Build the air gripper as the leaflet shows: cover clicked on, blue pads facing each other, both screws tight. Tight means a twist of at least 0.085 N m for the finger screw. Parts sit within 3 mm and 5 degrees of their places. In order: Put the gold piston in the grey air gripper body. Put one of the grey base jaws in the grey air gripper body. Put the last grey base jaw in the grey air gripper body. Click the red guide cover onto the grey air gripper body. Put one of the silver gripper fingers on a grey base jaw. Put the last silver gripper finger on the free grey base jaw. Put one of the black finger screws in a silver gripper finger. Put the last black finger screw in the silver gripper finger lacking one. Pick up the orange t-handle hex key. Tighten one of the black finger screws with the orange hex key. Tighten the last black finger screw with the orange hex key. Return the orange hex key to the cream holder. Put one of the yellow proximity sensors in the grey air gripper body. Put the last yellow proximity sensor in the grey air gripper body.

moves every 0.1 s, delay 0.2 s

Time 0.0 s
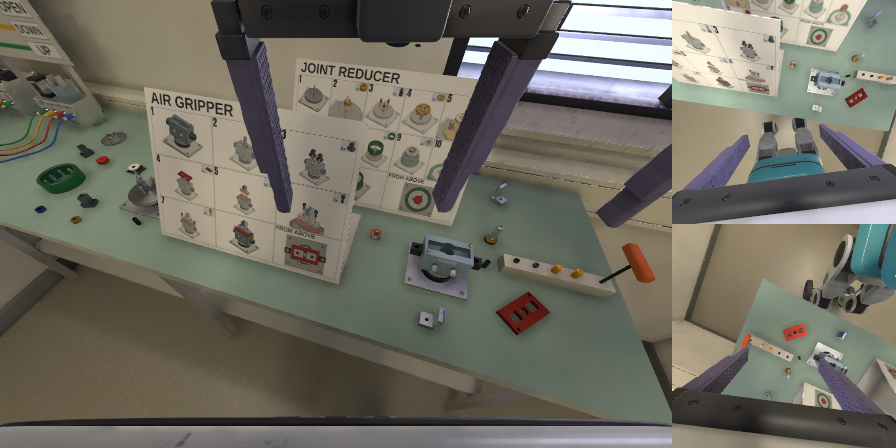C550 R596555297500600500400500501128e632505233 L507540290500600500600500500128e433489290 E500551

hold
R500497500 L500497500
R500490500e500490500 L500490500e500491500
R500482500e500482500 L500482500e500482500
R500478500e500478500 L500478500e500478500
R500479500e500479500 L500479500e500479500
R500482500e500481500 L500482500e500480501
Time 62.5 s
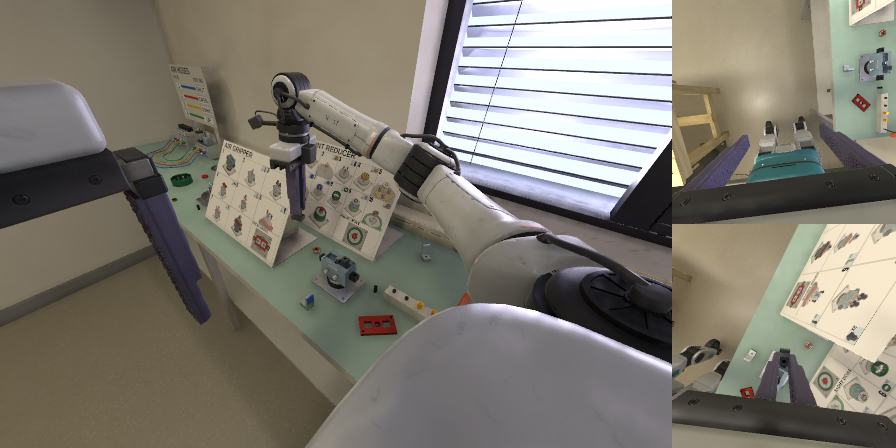C534 R477583385496600497536504593016e536542350 L460546271500600500564500576128e410495216 E450535

B473500500
B478500500
B482500500
B486500500
B489500500
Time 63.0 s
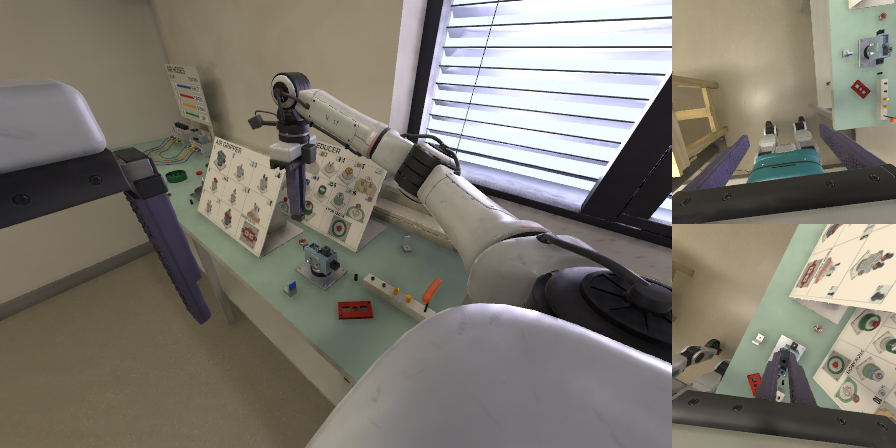C534 R477583385496600497536504593016e537542349 L460546271500600500564500576128e411495215 E450535

B493500500
hold
hold
R500502501500501500500
R504509503500507500500
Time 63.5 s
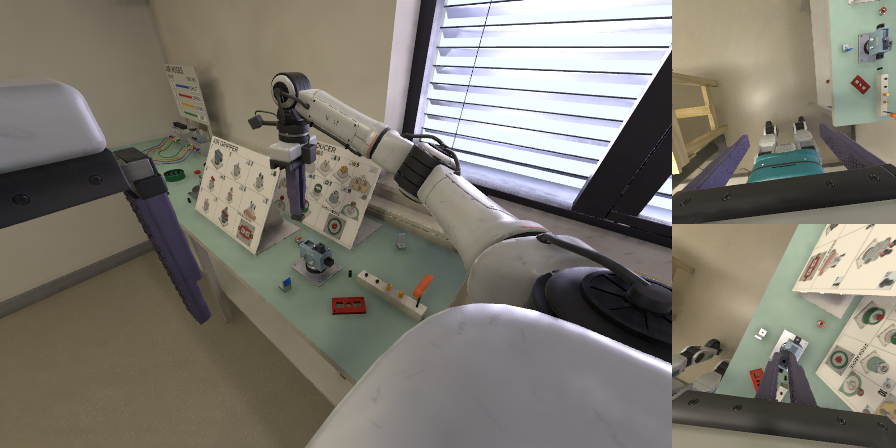C534 R477583385496600497536504593016e538542348 L460546271500600500564500576128e412495214 E450535

R508517505499513500500e511503500
R510526508498518500500e513503500
R511531509499521500500e513508500
R508529506499516500500e509513499
R505523504500509500500e506510499
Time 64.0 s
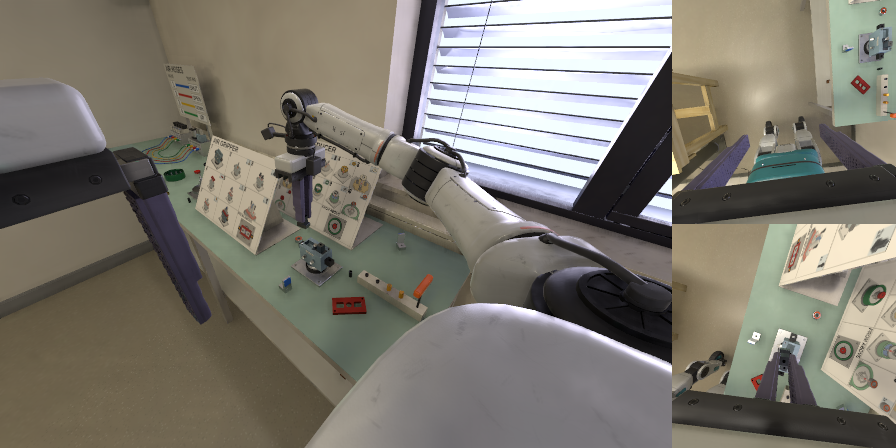C534 R480593388496600496556506583016e542543348 L460546271500600500564500576128e412495214 E450535

R502519502
R500516500500501500500
R500510499
hold
hold
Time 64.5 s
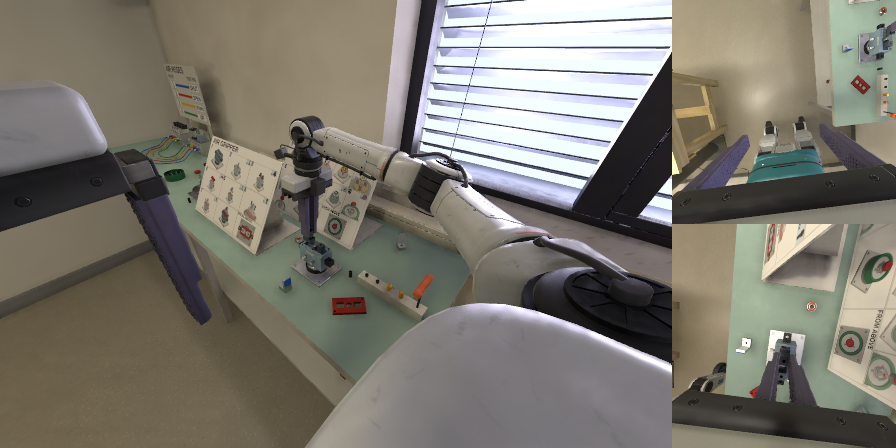C534 R482605389495600496566506575016e545549348 L460546271500600500564500576128e412495214 E450535

hold
R500501500
R500502499500499500500
R500505499
R500507500
R500506500
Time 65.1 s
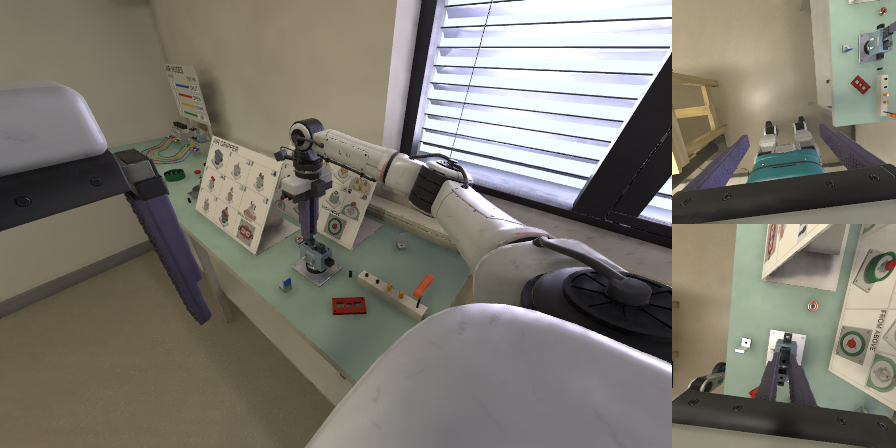C534 R482606389495600496565506575016e545549348 L460546271500600500564500576128e412495214 E450535

R500504500
R501502501
R502501502
R503501503
R503501503
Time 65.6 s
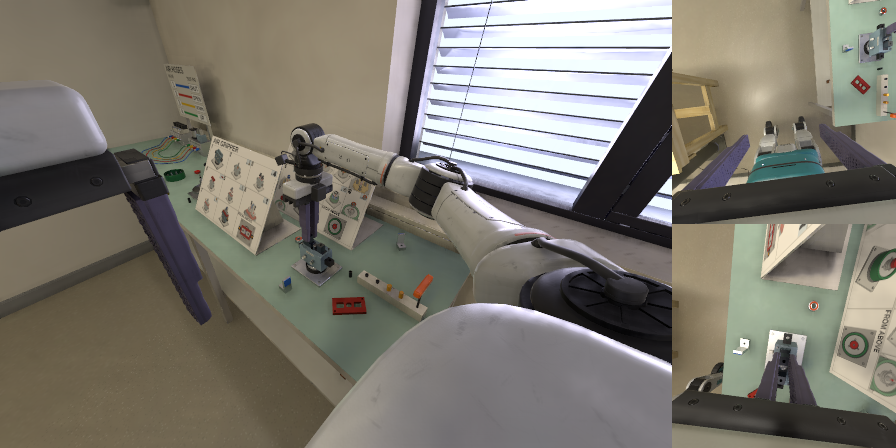C534 R482608389495600496565506575016e545550348 L460546271500600500564500576128e412495214 E450535

R502501502501500499500
R501502501502500498500
R500503500503500497500
R500503499503500497500
hold
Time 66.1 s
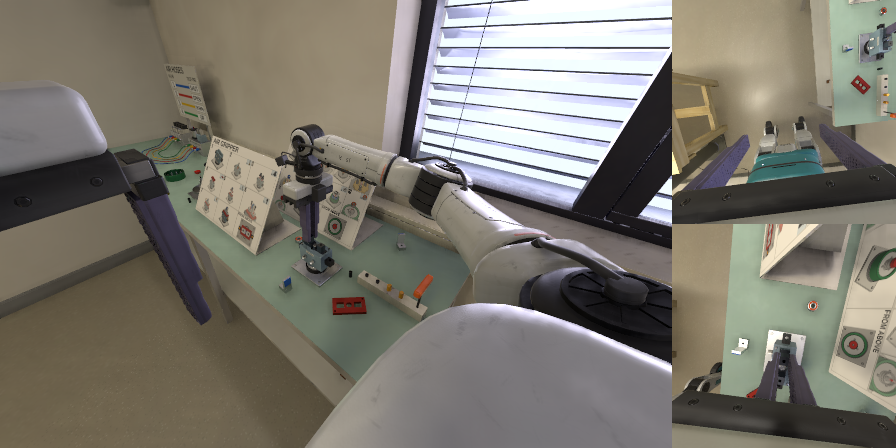C534 R482609390496600497565505576016e545550348 L460546271500600500564500576128e412495215 E450535

R500500500501500500500
hold
hold
R500502500
R499504500
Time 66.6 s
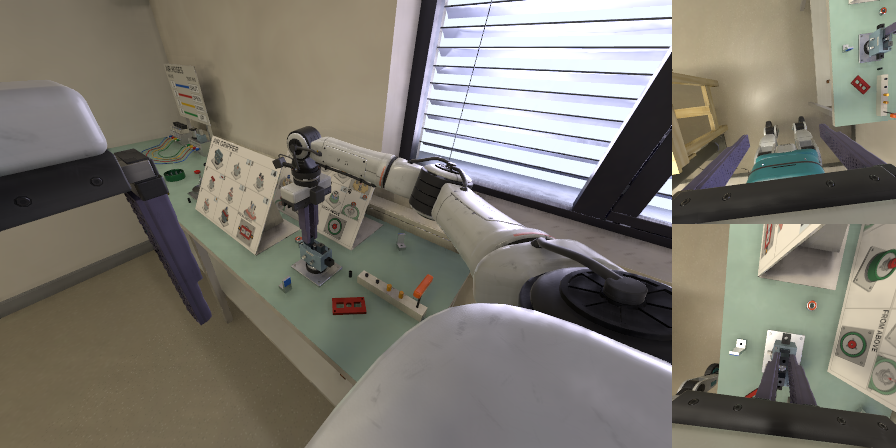C534 R482609389498600500565501576016e545550348 L460546271500600500564500576128e412495214 E450535

R499504500500500499500
R499503500
hold
R500501500
hold
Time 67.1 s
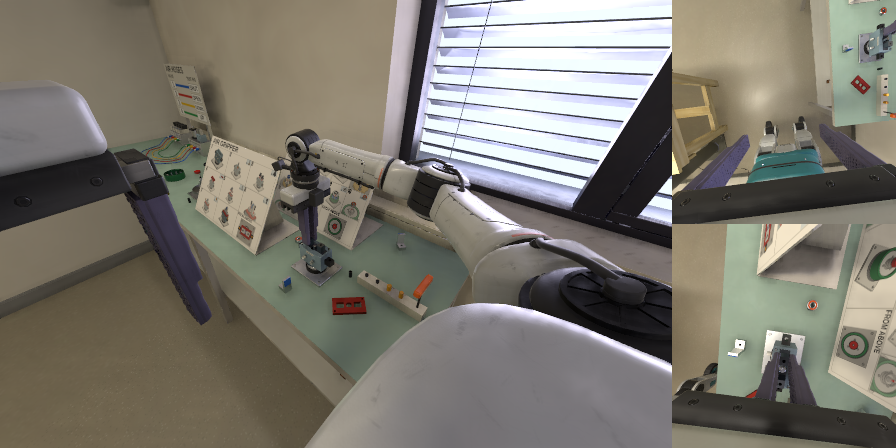C534 R482611389499600500565501576016e545551348 L460546271500600500564500576128e412495214 E450535

hold
R500501500500500500514
R500501500500500500510
hold
hold
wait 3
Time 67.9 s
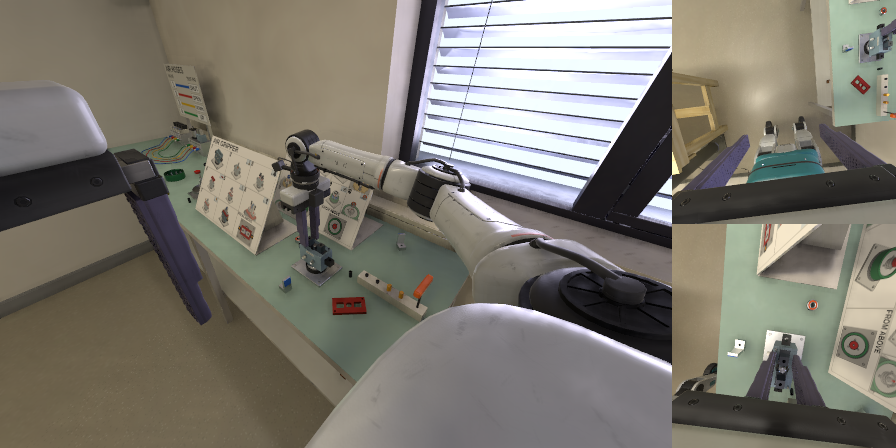C534 R482611389499600500565501576026e545551348 L460546271500600500564500576128e412495214 E450535

hold
R501488499
R503478495500498500538
R513482481500489500500
R524493466500481500500
R530500459500477500500
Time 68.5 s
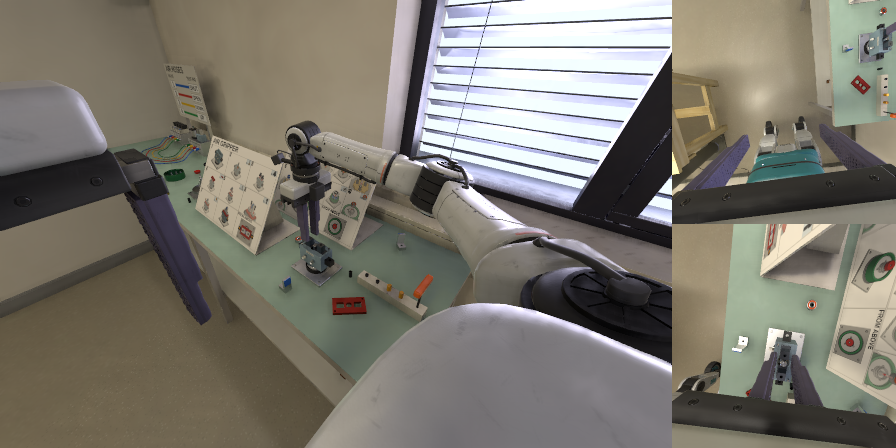C534 R483605387499600500563501578026e546549348 L460546271500600500564500576128e412495214 E450535

R531503456500476500500
R531505456499475499500
R530508457498475499500
R527514461498477499500
R523520467499481500500
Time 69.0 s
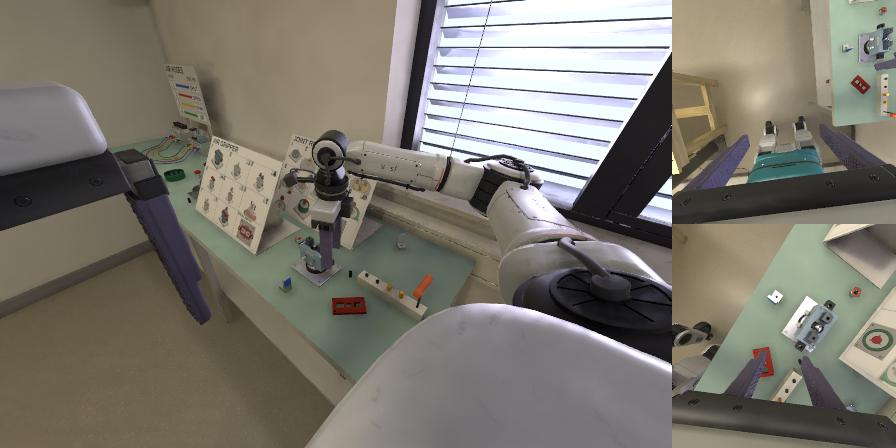C534 R499606365499600501523499597064e570547343 L460546271500600500564500576128e412495214 E450535

R515523477499487500500
R508524488499492500500
R503524495
R501524498
R500522500
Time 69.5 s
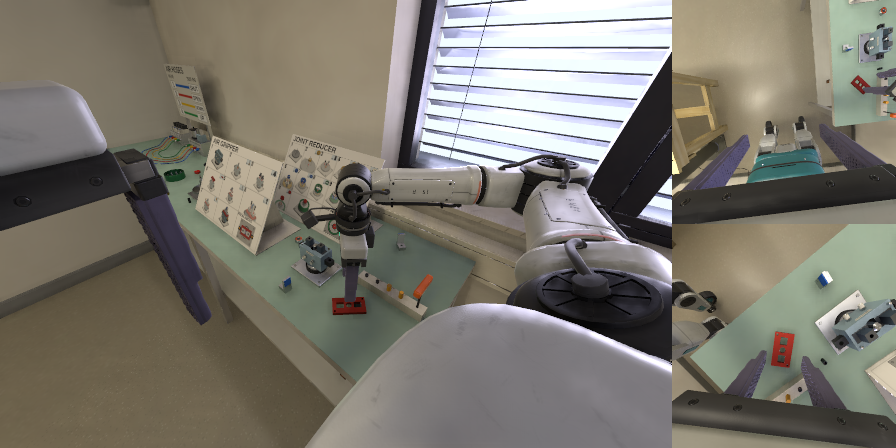C534 R508618352499600501496499600064e582544338 L460546271500600500564500576128e412495214 E450535

R500519500
R500511500
hold
R500500500
hold
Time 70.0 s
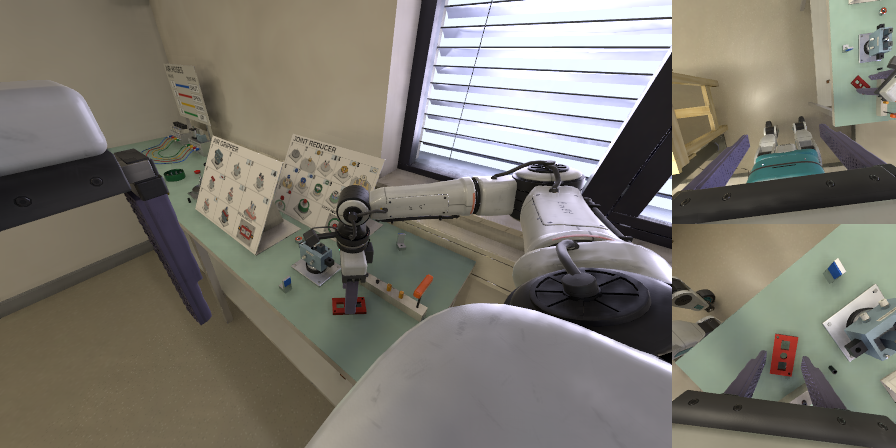C534 R508627351499600500496500600064e582546338 L460546271500600500564500576128e412495214 E450535

R500501500
R501508500
R501514500
R500516500
R500514500
R500508500
